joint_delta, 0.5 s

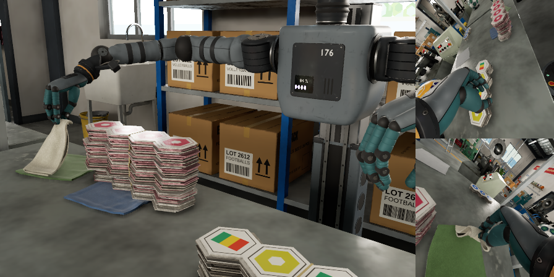R joints 73 96 -79 69 123 -38 -38, 430 -582 138, 27 -2 -96, 96 -7 27, 1, tips 16 37 125, 23 54 127, 7 52 127, -13 47 121, -27 49 109. L joints 89 73 -75 94 116 -77 -44, 430 265 183, 0 0 -100, -42 91 -1, 23, tips 15 -28 124, 21 -66 125, 4 -66 125, -13 -66 122, -28 -68 110. Torso joints 652. Camera 960 382 369, -74 -62 -27, -64 77 0

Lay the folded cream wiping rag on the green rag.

R481484451429614452345499t505540479i496473487m498486493r500501500l500500500 L500500500500500500500499t500500500i500500500m500500500r500500500l500500500
